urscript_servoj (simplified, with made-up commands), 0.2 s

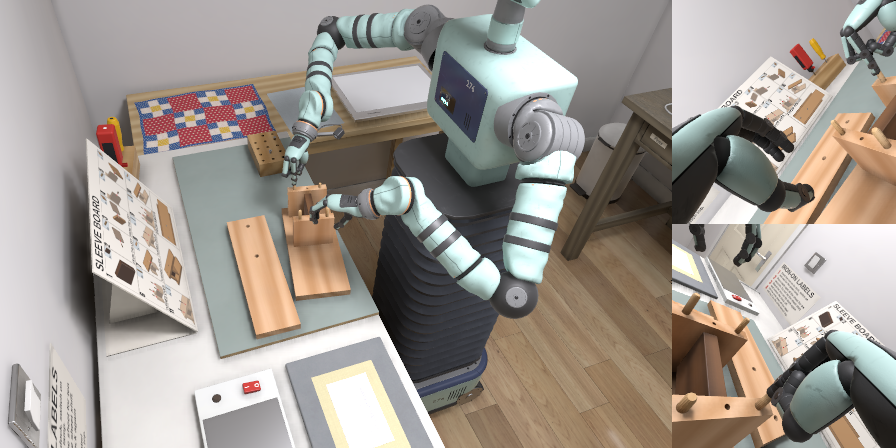R joints 44 64 -66 121 34 -35 63, 424 -114 1006, 20 29 -94, 73 59 34, 0, tips 18 36 68, 15 38 104, 5 36 63. L joints 22 40 -36 131 41 -73 58, 406 81 1043, 26 -25 -93, -82 44 -35, 36, tips 13 -15 105, 18 -64 106, 4 -64 105. Torso joints 371. Base. Camera 721 860 1867, -28 -65 -70, -93 35 5
right: servoj([0.7611, 1.1128, -1.1459, 2.1205, 0.5896, -0.6112, 1.0975])
right: rq_move(255)
right: set_thumb([0.018, 0.036, 0.068])
right: set_index([0.015, 0.038, 0.104])
right: set_middle([0.005, 0.036, 0.063])
left: servoj([0.3793, 0.6920, -0.6302, 2.2866, 0.7242, -1.2822, 1.0043])
left: rq_move(141)
left: set_thumb([0.013, -0.015, 0.105])
left: set_index([0.018, -0.064, 0.106])
left: set_middle([0.004, -0.064, 0.105])
set_torso([0.371])
set_base([0.000, 0.000, 0.0000])

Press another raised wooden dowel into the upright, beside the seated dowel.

right: servoj([0.7459, 1.0949, -1.1530, 2.0898, 0.5706, -0.5958, 1.0855])
right: set_thumb([0.018, 0.037, 0.068])
right: set_index([0.013, 0.045, 0.106])
left: servoj([0.3841, 0.6909, -0.6302, 2.2814, 0.7281, -1.2823, 1.0035])
left: rq_move(139)
left: set_thumb([0.013, -0.014, 0.105])
left: set_index([0.018, -0.063, 0.106])
left: set_middle([0.003, -0.064, 0.106])
set_base([0.000, 0.000, -0.0005])
